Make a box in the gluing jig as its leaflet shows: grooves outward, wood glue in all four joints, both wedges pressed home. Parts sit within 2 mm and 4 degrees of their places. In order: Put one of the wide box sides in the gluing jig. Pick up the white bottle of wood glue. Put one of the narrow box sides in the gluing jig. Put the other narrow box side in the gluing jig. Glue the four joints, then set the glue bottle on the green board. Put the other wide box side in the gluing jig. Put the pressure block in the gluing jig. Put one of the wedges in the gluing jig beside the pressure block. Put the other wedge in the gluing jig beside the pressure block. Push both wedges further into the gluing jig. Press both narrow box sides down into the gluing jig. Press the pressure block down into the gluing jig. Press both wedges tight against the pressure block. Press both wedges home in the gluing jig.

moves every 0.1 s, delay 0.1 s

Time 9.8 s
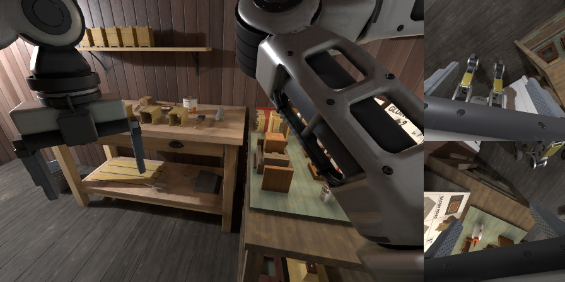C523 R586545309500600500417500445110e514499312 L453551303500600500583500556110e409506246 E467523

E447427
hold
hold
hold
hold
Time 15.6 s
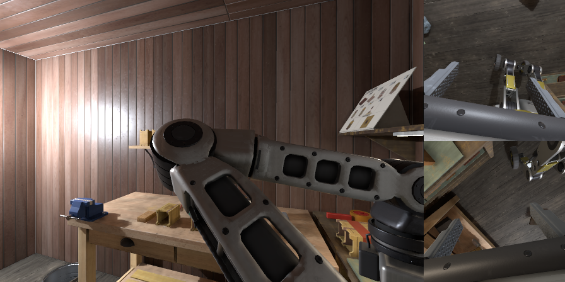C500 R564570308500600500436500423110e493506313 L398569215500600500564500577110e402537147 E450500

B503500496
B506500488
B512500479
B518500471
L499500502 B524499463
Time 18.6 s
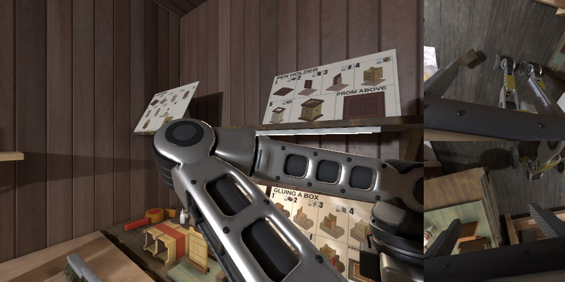C500 R564570308500600500436500423110e493506314 L398569216500600500564500577110e401537148 E450500

R500500500 B516500500
B532500500
B545500500
B548500500
B541500500
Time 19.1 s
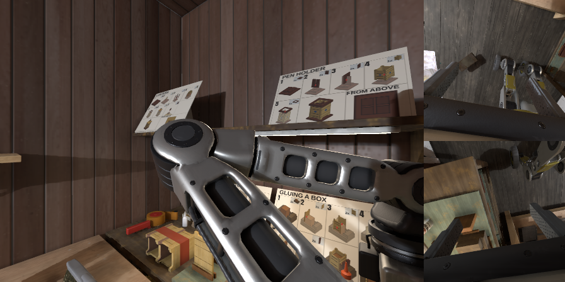C500 R563570308500600500436500423110e490506316 L398569216500600500564500577110e398538150 E450500

B526500500
B510500499
B501500495
B501500489
B504500482
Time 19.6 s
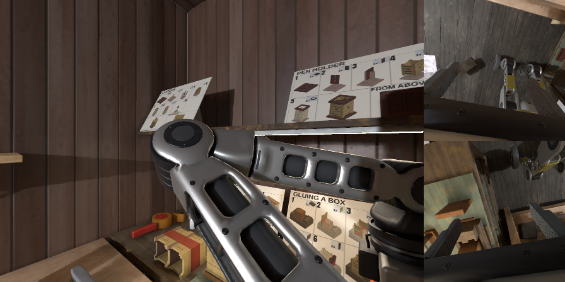C500 R563570308500600500436500423110e492506314 L398569216500600500564500577110e401538148 E450500

B507500476
R500500500 L500500501 B510500469
B512500463
B513500457
B515499451
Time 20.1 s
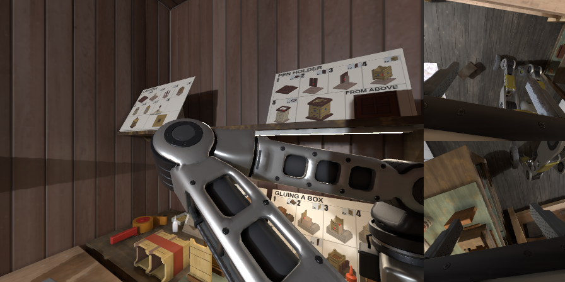C500 R564570308500600500436500423110e492506314 L398569216500600500564500577110e401538148 E450500

R501500500 B516499445
L500500501 B518499441
B519499436
B520499432
L500500501 B521499428
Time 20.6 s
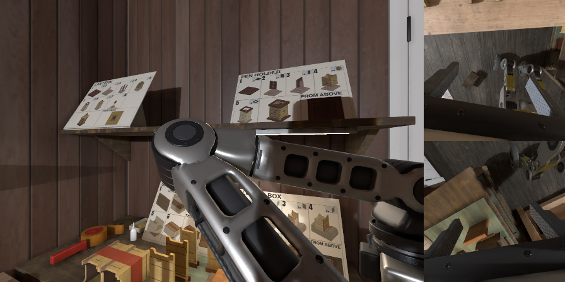C500 R564570308500600500436500423110e493506314 L398569216500600500564500577110e401537148 E450500

B522498425
B523498422
B524498420
B525498418
B525498417
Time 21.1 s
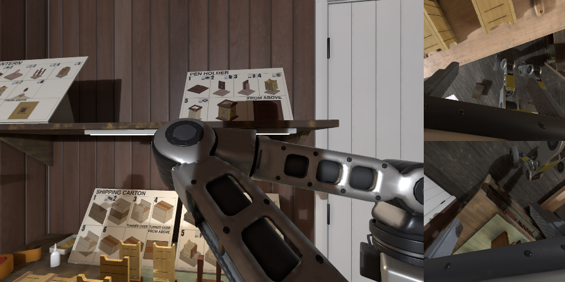C500 R564570308500600500436500423110e493506314 L398569216500600500564500577110e401537148 E450500

R501500500 B525498416
B524498416
B524498417
B524498418
B524499419
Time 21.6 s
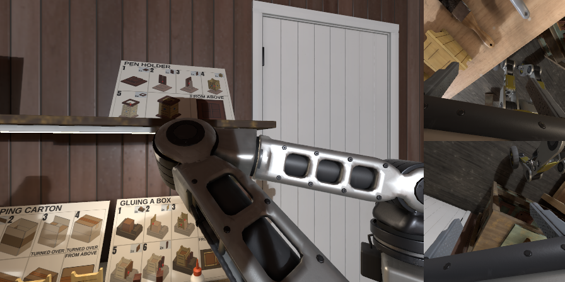C500 R564570308500600500436500423110e493506314 L398569216500600500564500577110e401537148 E450500

B523499421
B523498425
B522498428
B520499431
B519499435
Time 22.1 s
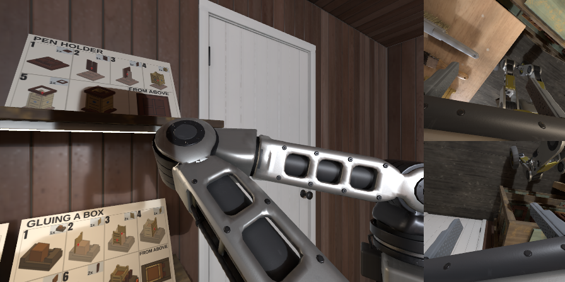C500 R564570308500600500436500423110e493506314 L398569216500600500564500577110e401537148 E450500

R500500499 B518499440
B516499445
B515499450
R500500500 B513500456
L500500499 B511500462
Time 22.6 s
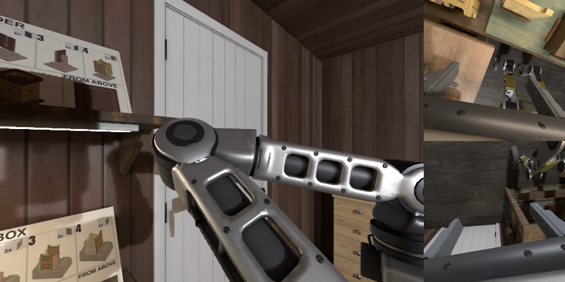C500 R564570308500600500436500423110e493506314 L398569216500600500564500577110e401537148 E450500

B509500468
B508500474
R500500500 B506500481
B504500488
R499500500 L500500499 B502500494
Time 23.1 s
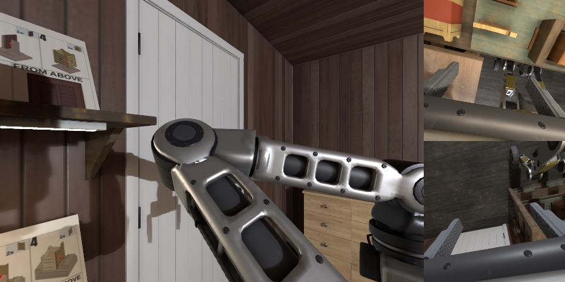C500 R564570308500600500436500423110e492506314 L398569216500600500564500577110e401537148 E450500

hold
R500500500
hold
hold
hold
E512508
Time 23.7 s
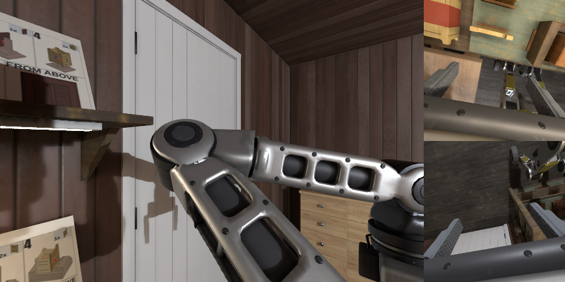C500 R563570308500600500436500423110e492506314 L398569216500600500564500577110e401538148 E450500

E537524
E570546
E603567
E628584
E642593
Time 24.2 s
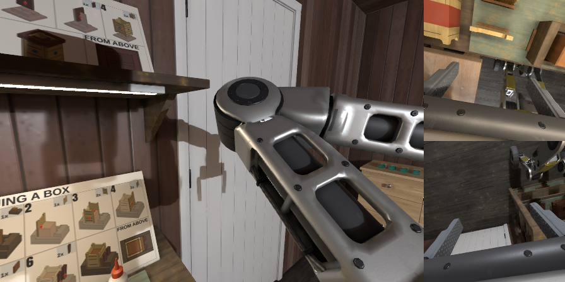C512 R586565284500600500415500447110e520501311 L399564247500600500585500553110e381533182 E468512

E643594
E631586
E608571
E575549
hold
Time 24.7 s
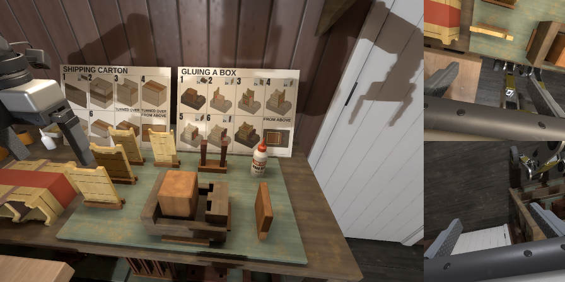C539 R603554217500600500401500514110e571490281 L438553310500600500599500486110e381522271 E508538

hold
hold
hold
hold
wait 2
L500501501500496500460
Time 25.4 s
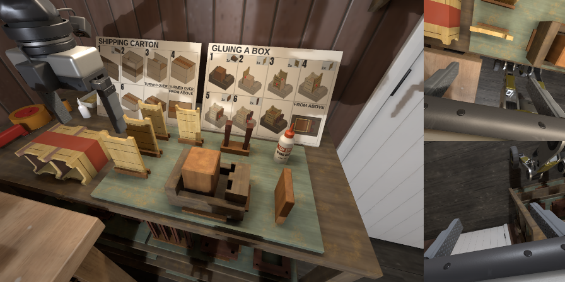C542 R602553208500600500403500524110e576489275 L446551316500600500597500476110e386520283 E514542

L500502502500492500460
L500503503500490500460
L500503504500489500467
L500503504500488500500
L499504504500487500500
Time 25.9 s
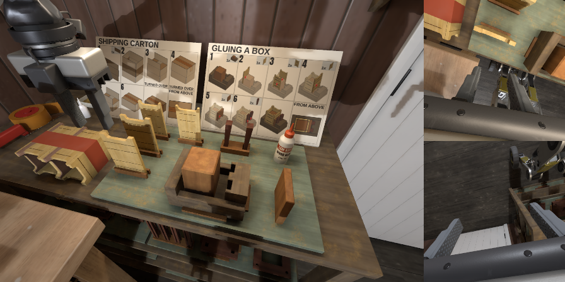C542 R602553208500600500403500524110e576489275 L446553318500600500600500493044e386520283 E514542

L499504504500485500500
L500504504500484500500
L500504505500484500500
L500504505500484500500
L500505505500483500500
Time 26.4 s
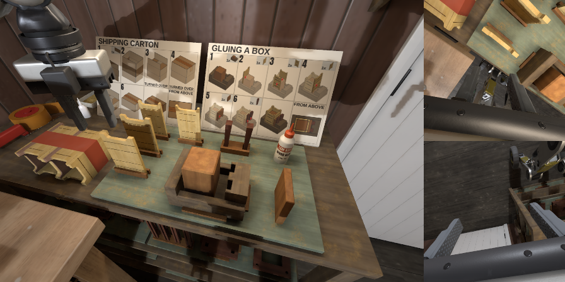C542 R602553208500600500403500524110e576489275 L445555320500600500598500522044e387521284 E514542

L500505505500482500500
L500505506500482500500
L500504506500482500500
L500504505500482500500
L500505505500482500500
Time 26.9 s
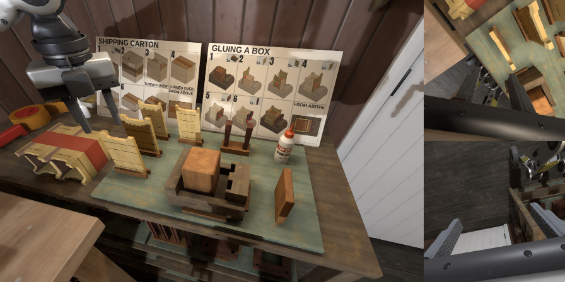C542 R602553208500600500403500524110e576489275 L446557323500600500585500553044e387521285 E514542

L500505505500482500500e500497500
L499505506500482500500
L499504506501483500500
L500505505501483500500
L500504504500484500500
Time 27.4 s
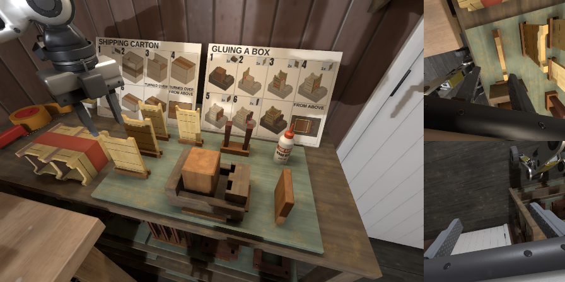C542 R602553208500600500403500524110e576489275 L445561326500600500562500578044e388521285 E514542

L500504504500485500500
L500504505500485500500
L500503505500486500500
L500503504500487500500
L500503503500488500500
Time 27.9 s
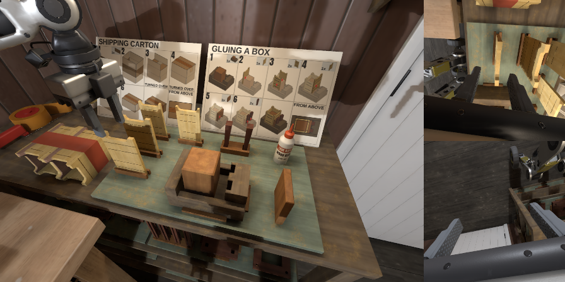C542 R602553208500600500403500524110e576489275 L445563328500600500537500593044e388522286 E514542

L500503503500490500500
L500502503500492500500
L500501502500495500500
hold
hold
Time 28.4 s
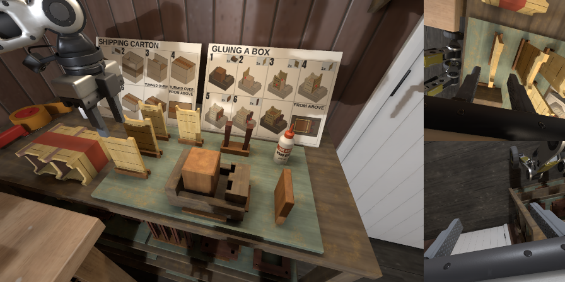C542 R602553208500600500403500524110e576489275 L445564330500600500523500597044e389522287 E514542

L499506500
L499513500
L499518500
L500520501
L500521501
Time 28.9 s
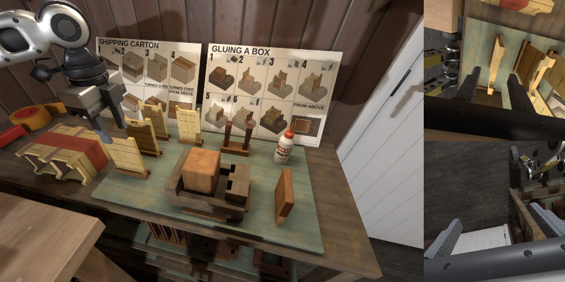C542 R602553208500600500403500524110e576489275 L445570330500600500523500597044e388524287 E514542

L500520500
L499517500
L499514500
L499508500
L500503500
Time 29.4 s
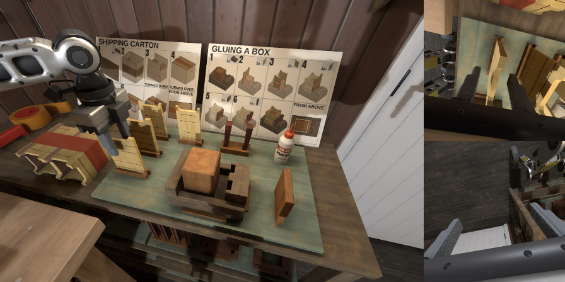C542 R602553208500600500403500524110e576489275 L445579330500600500523500597044e388526286 E514542

hold
hold
L500499500501500500460
L500499500501500500460
L500500500500500500460
L500500500500500500485
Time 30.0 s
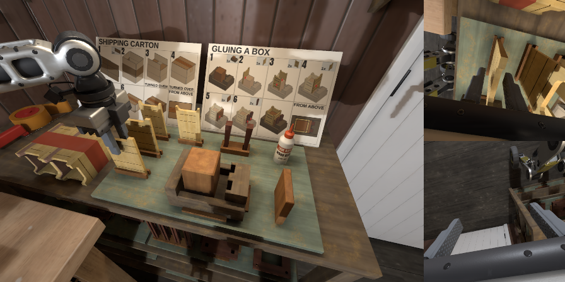C542 R602553208500600500403500524110e576489275 L445579330500600501523499597015e387527286 E514542

hold
hold
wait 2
R504497497497502499465
R508493493493504497500
R512488489488505495500
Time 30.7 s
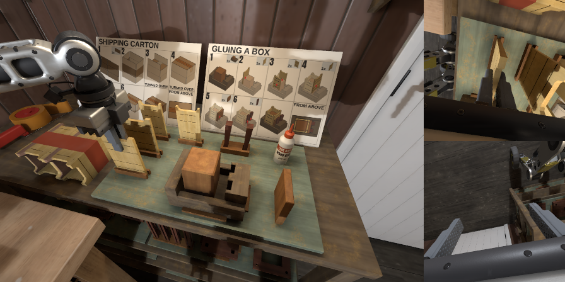C542 R603553208501600498403501525093e576490275 L445579330500600501523499597007e387527286 E514542

R515484487485506494500
R518481487484506493500
R518480488484505493500
R518479490484504492500
R518478493484504492500
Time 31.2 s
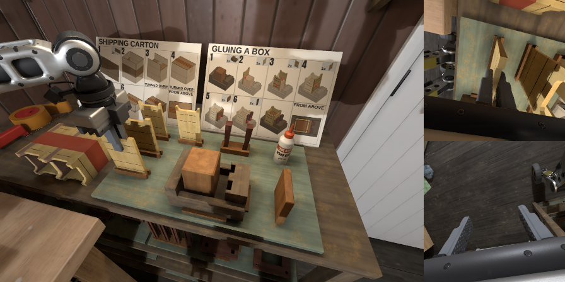C542 R611544201510595471407520532075e575500282 L445579330500600501523499597007e387527286 E514542

R517477496484504492500
R517477498484503491500
R517476500484502491500
R517476503484501491500
R517476505484501491500
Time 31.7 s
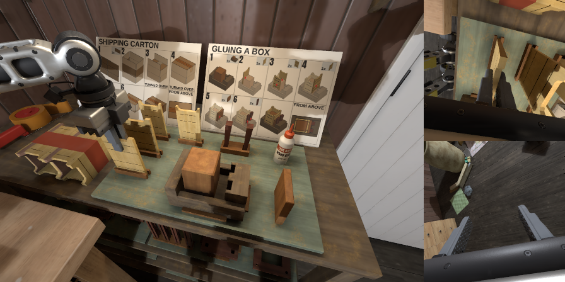C542 R620531199522580444414543528075e574514287 L445579330500600501523499597007e387527286 E514542

R517477508484500490500
R517477511484499490500
R516477514484499491500e492528503
R516478517484498491500 Le500496500
R516479520485497490500
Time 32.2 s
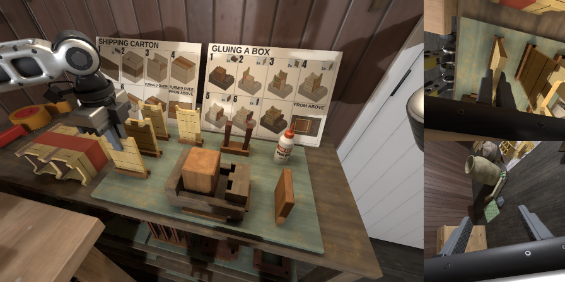C542 R629519204533557425423563513075e571530290 L445579330500600501523499597007e387527286 E514542

R517481522485496490500
R517484524485495490500
R517485527485494490500
R516487529485494490500
R516489531486493490500
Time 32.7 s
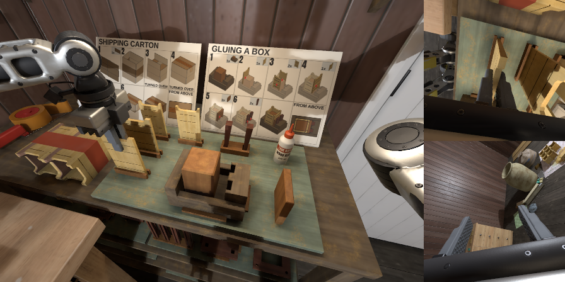C542 R639508217548522415438577485075e567546289 L445579330500600501523499597007e387526286 E514542

R516491534487492490500
R515494536487491491500
R515495537488490491500
R514496536488489490500
R512496535488489490500
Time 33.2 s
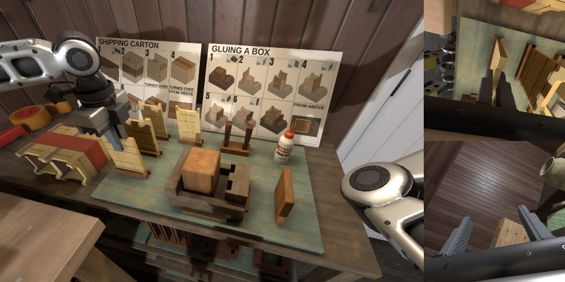C542 R647504236563492422458580457075e565562285 L445579330500600501523499597007e387526286 E514542

R510495534488489491500
R509493533489489491500
R507492532489489491500
R505493532488489491500
R504493533488489491500
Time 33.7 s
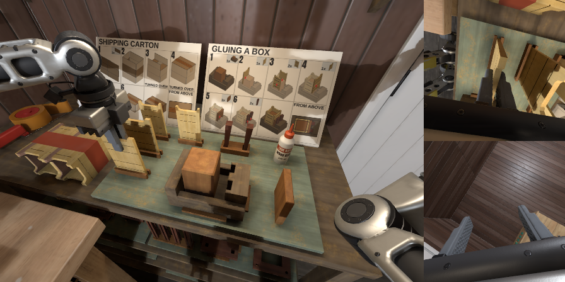C542 R652501255573464442483573434075e565574278 L445579330500600501523499597007e387526286 E514542

R503493534488488491500
R501494535488488492500
R500495534489488492500
R499496535489487492500
R498498535488487493500
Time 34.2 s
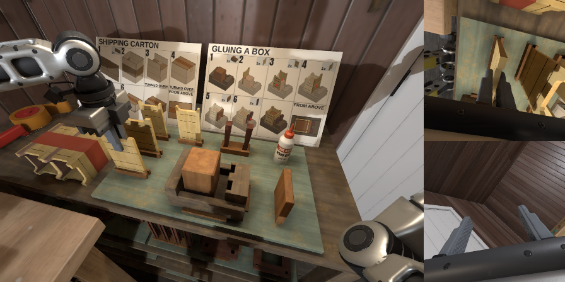C542 R653497273575442468510557419075e568583271 L445579330500600501523499597007e387526286 E514542

R497500536488487493500
R496501533490488494500
R497501521494492496500
hold
hold
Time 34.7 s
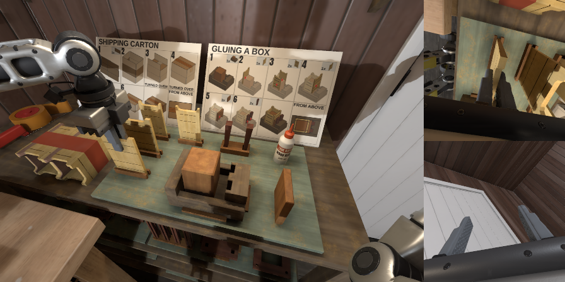C542 R652497290571430496534540415075e571588265 L445579330500600501523499597007e387526286 E514542

hold
hold
R496502515495494497500
R492504530491489495500e503507493
R490506535489487494500
R489507535489486494500
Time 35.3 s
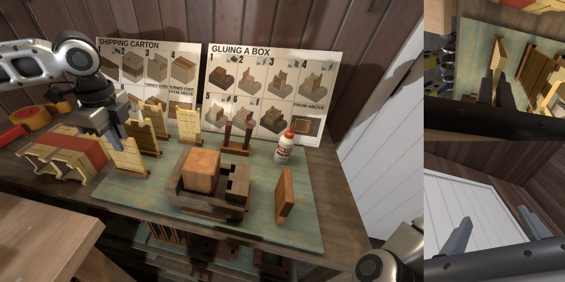C542 R650498297568427507543532416075e572589263 L445579330500600501523499597007e387526286 E514542

R488509534489485495500
R486510533489485495500
R484512532489486495500
R484514531489486496500
R483515530489485496500
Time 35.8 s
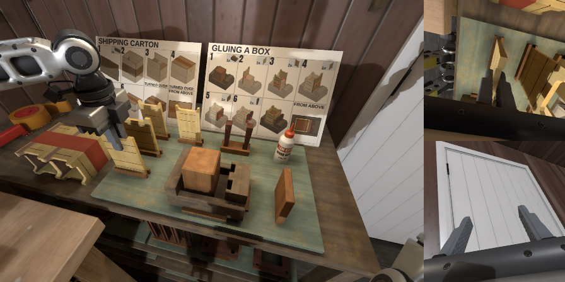C542 R643503315554426539567510426075e576593256 L445579330500600501523499597007e387526286 E514542

R481516528489485496500
R480518526489485496500
R479519525489485497500
R479520523489486497500
R478522521489486497500
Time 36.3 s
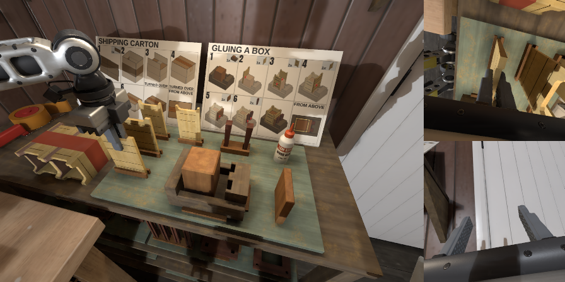C542 R633511329536432564583493445075e580595250 L445579330500600501523499597007e387526286 E514542

R477523518489485497500
R477524517489485498500
R477524515489485498500
R476525513488485498500
R475526510488485498500
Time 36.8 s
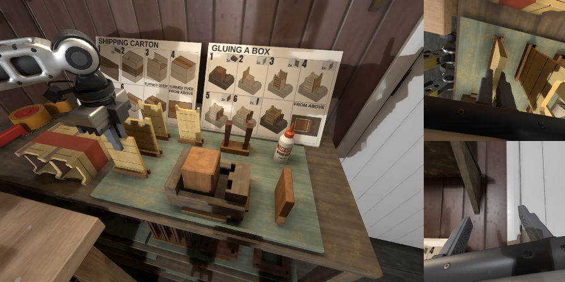C542 R619524340510448585595479476075e585596243 L445579330500600501523499597007e387526286 E514542

R474526508489485498500
R475526506489486498500
R475526503489486499500
R475527501488485499500
R476527499488485499500
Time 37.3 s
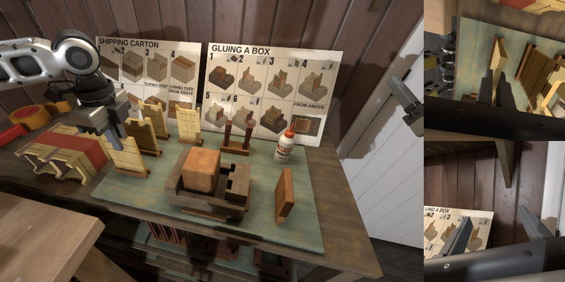C542 R607537344487466593597474504075e590595237 L445579330500600501523499597007e387526286 E514542

R476527496488486499500
R476526494488486499500
R476525492488485499500
R477525490488485499500
R479524487488486499500
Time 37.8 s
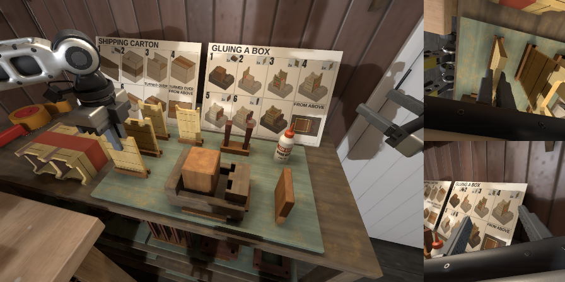C542 R592553342458489590589478539075e596594232 L445579330500600501523499597007e387526286 E514542

R480524485488486500500
R480523483488486500500
R481522481488486499500
R482521479488486499500
R484520478488486499500
